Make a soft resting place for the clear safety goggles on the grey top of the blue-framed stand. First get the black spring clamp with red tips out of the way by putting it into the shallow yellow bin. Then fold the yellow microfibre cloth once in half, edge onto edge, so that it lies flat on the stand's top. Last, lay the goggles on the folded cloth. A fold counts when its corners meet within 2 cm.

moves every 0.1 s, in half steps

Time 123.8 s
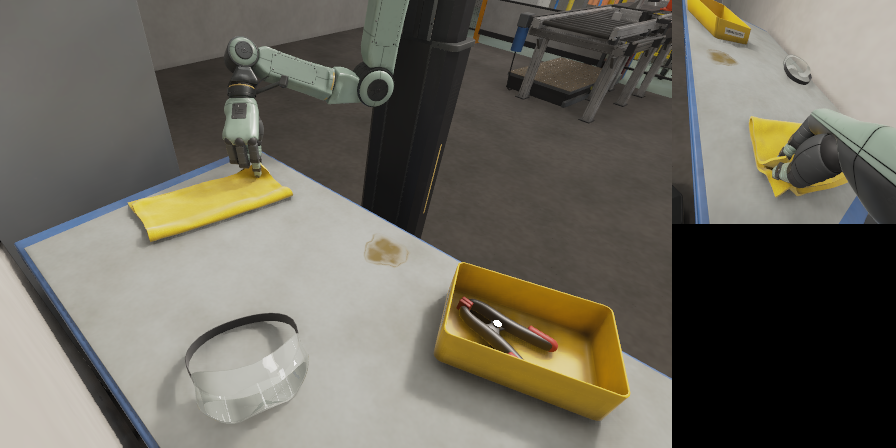C539 R457621451509600500497500400000t521547650i525566652m508552584r487549575e529583502

Rm500500496r500500497
Rt500520493i500479492m500500496r500501497
Rm500500496r500501497
Rr500501497
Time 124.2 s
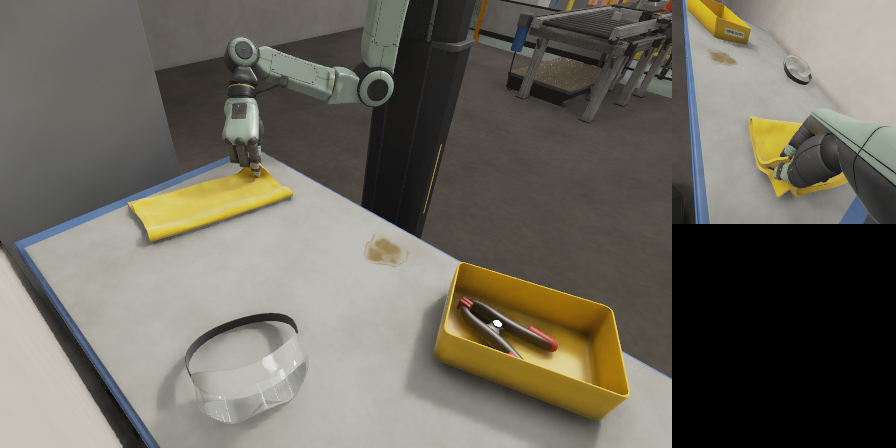C539 R457621451509600500497500400000t518548649i522566651m508552579r487549571e529583502

Rm500500497r500501497
Rm500501498r500501497
Rm500501498
R500498500m500502498r500501498
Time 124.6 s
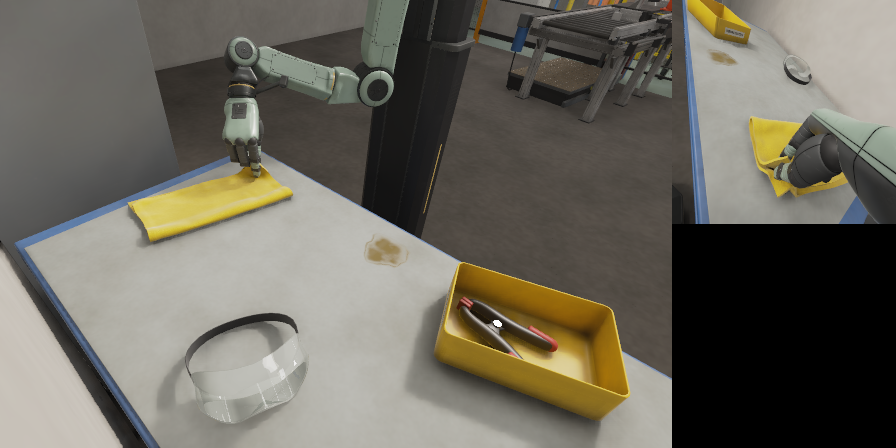C539 R457621451509600500497500400000t518548650i522566651m508553577r487550568e529583502

R499488497497500501500m500501499
R498476493493500502500
R498468489489500500500
R498464489489502500500
